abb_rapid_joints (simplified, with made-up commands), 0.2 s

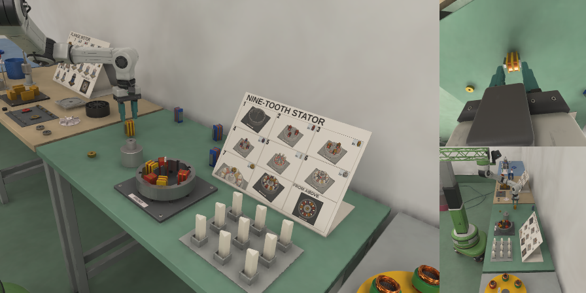R joints -58 60 100 111 -59 -92 -131, 693 -38 84, 0 0 -100, 97 -24 0, 39. Torso joints 566. Base. Camera -59 -1098 616, 70 55 -46, 64 -77 5
MoveAbsJ [-58.0,59.9,99.9,110.7,-58.8,-92.2,-130.9], v10, fine, tool0;
g_MoveTo 38.6;
Set_torso [566.0];
Set_base [0.0,0.0,0.0];

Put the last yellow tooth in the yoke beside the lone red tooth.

MoveAbsJ [-58.6,58.7,101.3,109.8,-56.8,-90.8,-130.4], v80, fine, tool0;
g_MoveTo 0.0;
Set_base [0.1,0.0,0.0];
